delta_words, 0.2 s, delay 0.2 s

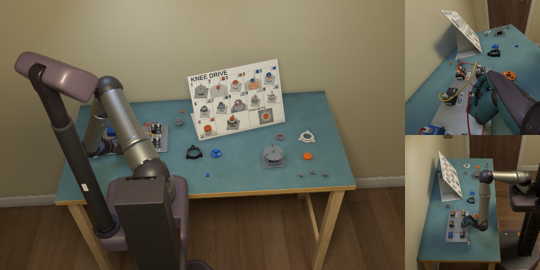R -426 1376 1307, 4 64 77, 100 3 -8, 0, tips 17 35 106, 19 54 109, 6 45 63, -10 43 56, -22 42 51. Base. Camera 1429, -5 72 69, 100 7 0

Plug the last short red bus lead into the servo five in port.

R down 7 away 2 tipaway 0t501506498i501494496m500499501r500500500l500500500 B500500500
